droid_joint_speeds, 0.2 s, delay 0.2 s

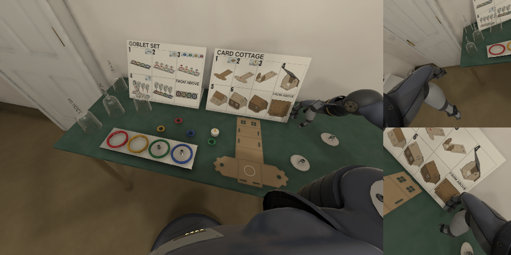R joints 90 116 -101 111 75 -44 19, 346 -596 94, 0 1 -100, 95 -32 0, 36, tips 15 22 124, 24 72 125, 6 72 125, -10 40 66, -22 40 59. L joints 2 73 47 116 82 -105 14, 379 478 314, 0 0 -100, -100 0 0, 96, tips 15 12 123, 21 -106 124, 4 -106 125, -13 -107 122, -28 -104 102. Torso joints 631. Base. Head -20 51. Camera 121 -26 556, 59 -21 -78, -34 -94 0

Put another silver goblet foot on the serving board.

[0.08, 0.08, -0.08, -0.68, 0.76, 0.03, -1.11, 0.63, 0.000, 0.000, 0.000, 0.000, 0.000, 0.000, 0.000, 0.000, 0.000, 0.000, 0.000, 0.000, 0.000, 0.000, 0.000, 0.01, 0.01, 0.00, -0.01, 0.01, 0.00, 0.00, 0.00, 0.000, 0.000, 0.000, 0.000, 0.000, 0.000, 0.000, 0.000, 0.000, 0.000, 0.000, 0.000, 0.000, 0.000, 0.000, -0.004, 0.000, 0.000, 0.00, 0.00, 0.00]
